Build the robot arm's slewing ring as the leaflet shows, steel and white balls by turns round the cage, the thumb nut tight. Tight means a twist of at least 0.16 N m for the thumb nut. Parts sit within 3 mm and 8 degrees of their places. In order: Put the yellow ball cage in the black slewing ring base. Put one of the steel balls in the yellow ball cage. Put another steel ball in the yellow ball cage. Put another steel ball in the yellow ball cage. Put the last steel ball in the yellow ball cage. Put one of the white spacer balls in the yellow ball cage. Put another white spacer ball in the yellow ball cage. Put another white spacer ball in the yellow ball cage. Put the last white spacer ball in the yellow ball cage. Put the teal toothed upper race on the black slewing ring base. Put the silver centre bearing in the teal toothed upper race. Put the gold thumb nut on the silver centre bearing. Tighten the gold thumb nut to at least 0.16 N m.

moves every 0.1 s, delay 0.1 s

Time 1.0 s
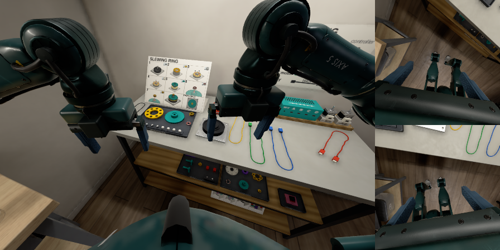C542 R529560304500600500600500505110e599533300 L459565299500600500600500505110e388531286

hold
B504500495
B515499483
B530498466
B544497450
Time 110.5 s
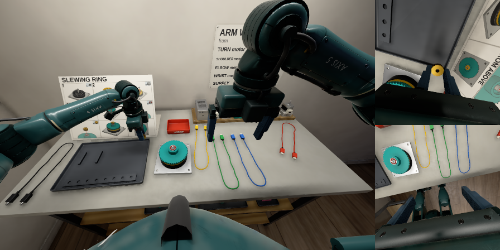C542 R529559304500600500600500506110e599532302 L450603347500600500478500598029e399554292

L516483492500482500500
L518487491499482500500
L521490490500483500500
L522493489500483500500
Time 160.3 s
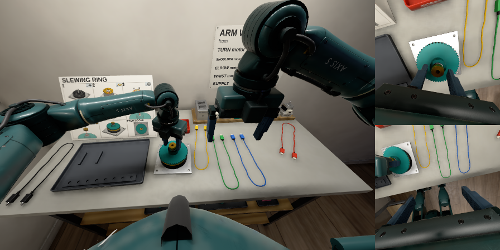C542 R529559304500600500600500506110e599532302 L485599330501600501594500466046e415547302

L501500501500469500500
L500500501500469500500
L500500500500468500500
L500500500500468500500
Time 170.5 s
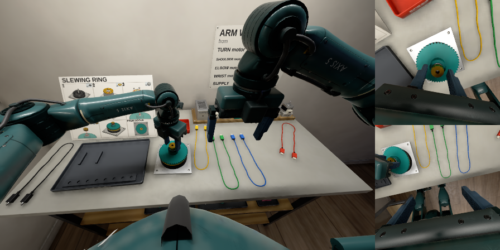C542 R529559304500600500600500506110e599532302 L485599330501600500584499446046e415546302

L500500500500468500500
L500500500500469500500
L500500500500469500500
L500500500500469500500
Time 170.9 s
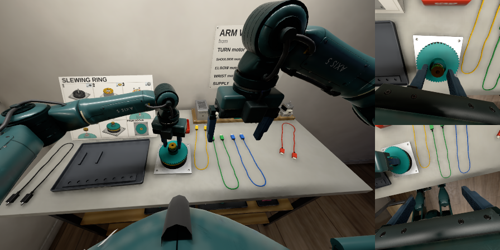C542 R529559304500600500600500506110e599532302 L485599330501600501599500489046e415547302

L501500500500469500500
L501500500500469500500
L500500500501469500500
L499500500501468500500
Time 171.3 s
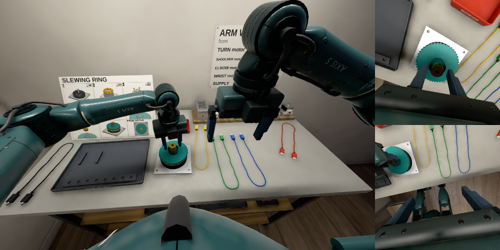C542 R529559304500600500600500506110e599532302 L485599330500600501594500534046e415548302

L499500500500468499500
L500500500500469499500
L500500500500469500500
L500500500500469500500
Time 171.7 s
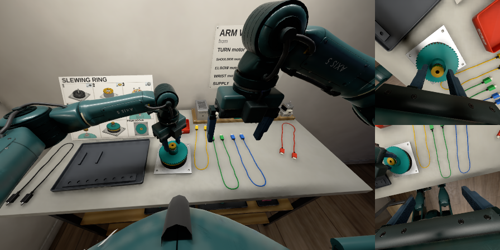C542 R529559304500600500600500506110e599532302 L485599330500600501568499573046e415548302

L500500500500469500500
L500500500500469500500
L500500500500469500500
L500500501500468500500
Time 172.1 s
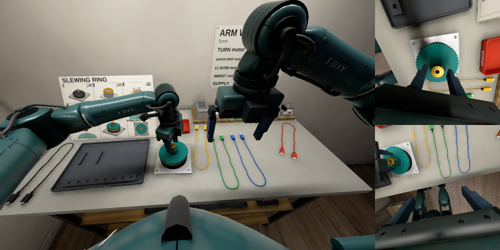C542 R529559304500600500600500506110e599532302 L485599330500600501529499596046e415549302

L500500500500469500500
L500500500500469500500
L500500500500469500500
L500500500500468500500
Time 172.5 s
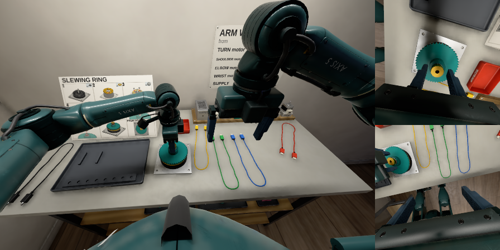C542 R529559304500600500600500506110e599532302 L485599330499600501482499598046e416550302

L500500500500469500500
L500500500500469500500
L500500500500469500500
L500500500501472500500
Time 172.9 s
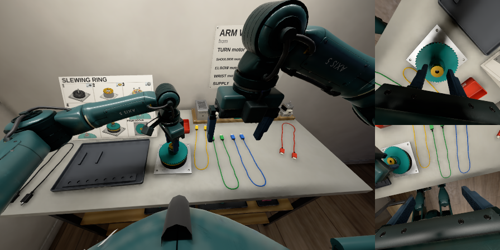C542 R529559304500600500600500506110e599532302 L485599330499600500440499580046e416551302

L500500500501483500500
L500500500500494500500
hold
hold
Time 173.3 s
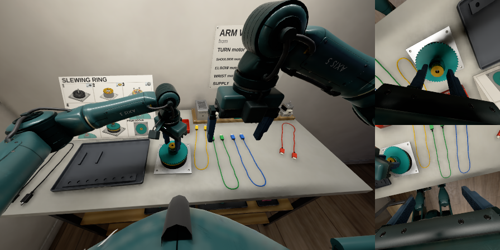C542 R529559304500600500600500506110e599532302 L485599330499600501421499561046e416552302

L500500499
hold
hold
L500501500500500500493
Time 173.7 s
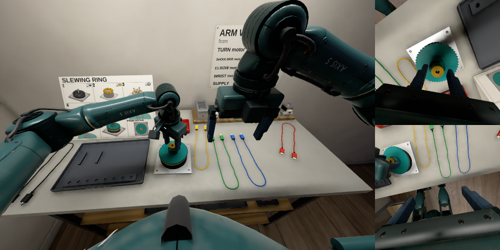C542 R529559304500600500600500506110e599532302 L485599330499600501421499561046e416552302

hold
L500500500
L500500500500500500493
hold
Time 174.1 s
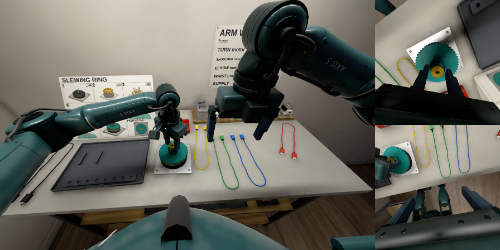C542 R529559304500600500600500506110e599532302 L485600330499600500421499561034e416552302

L500500500500500500493
hold
hold
hold
L500500500500500500493
L500500500500500500504
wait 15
L500500500500504500500
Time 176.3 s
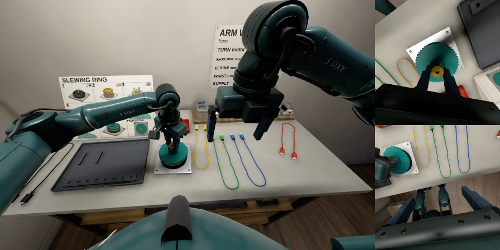C542 R529559304500600500600500506110e599532302 L485600330499600501421499561030e416552302

L500500500500518500500
L500500500500533500500
L500500500500539500500
L500500500500540500500
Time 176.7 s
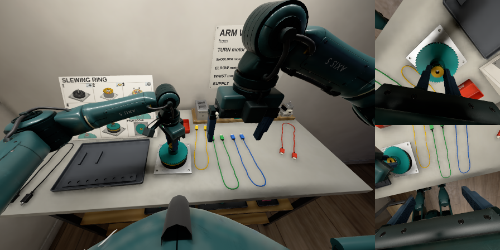C542 R529559304500600500600500506110e599532302 L485600330499600501445499583030e416551302

L500500500500540500500
L500500500500541500500
L500500500500540500500
L500500500500540500500
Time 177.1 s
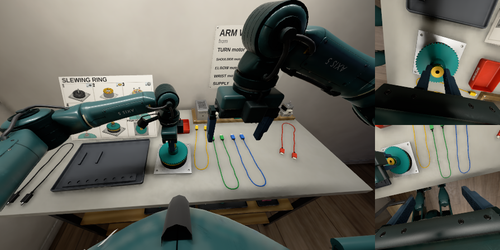C542 R529559304500600500600500506110e599532302 L485600330500600501502499600030e415550302

L500500500500540500500
L500500500500541501500
L500500500500541501500
L500500500500541500500
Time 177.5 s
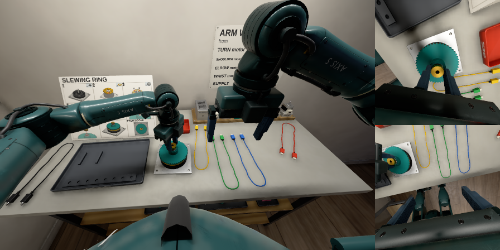C542 R529559304500600500600500506110e599532302 L485600330500600502563499577030e415548302

L500500500500540500500
L500500500500540500500
L500500500500540500500
L500500500500540501500
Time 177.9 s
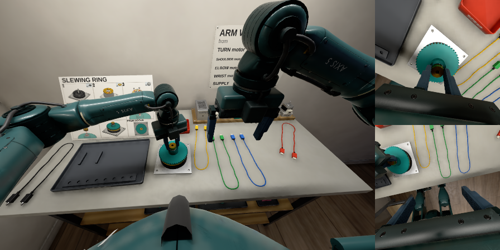C542 R529559304500600500600500506110e599532302 L485600330501600501594499535030e415548302

L500500500500540501500
L500500500500541500500
L500500500500541500500
L500500500500540501500
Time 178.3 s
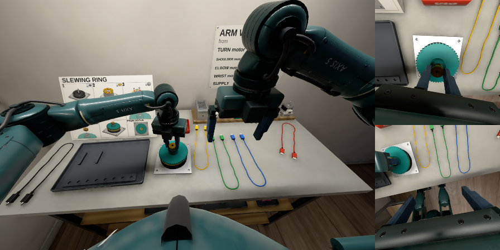C542 R529559304500600500600500506110e599532302 L485600330501600501597499476030e415547302

L500500500500536501500
L500500500500522500500
L500500500500508500500
hold
